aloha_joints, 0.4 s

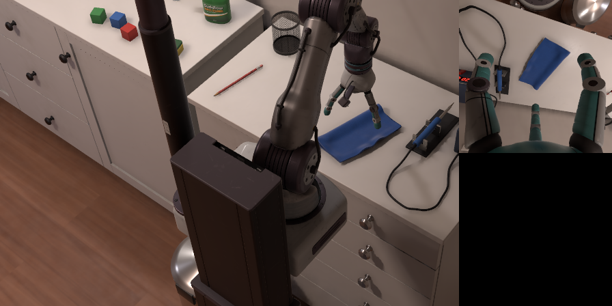R joints -12 35 112 33 -62, 400 76 179, 0 0 -100, 26 96 0, 119, tips 0 -69 123, 60 35 123, -60 34 123. Torso joints 705. Camera -641 -632 1443, 45 50 -74, 66 -75 -11
[-0.216, 0.615, 1.954, 0.571, -1.089, 1.00, 0.000, -0.069, 0.123, 0.060, 0.035, 0.123, -0.060, 0.034, 0.123, 0.705]

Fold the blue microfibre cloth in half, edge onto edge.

done
